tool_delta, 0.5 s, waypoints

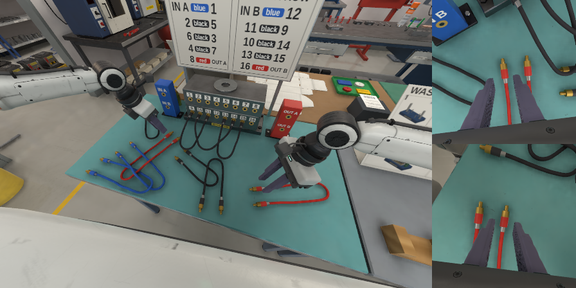R 163 455 191, -29 96 -3, -10 0 99, 32. L -236 436 428, 17 96 21, 80 0 -60, 33. Base. Head 10 52. Camera 1360, 0 79 62, 100 0 0

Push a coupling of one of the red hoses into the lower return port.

R499500542500500501500 L500500500 E500500
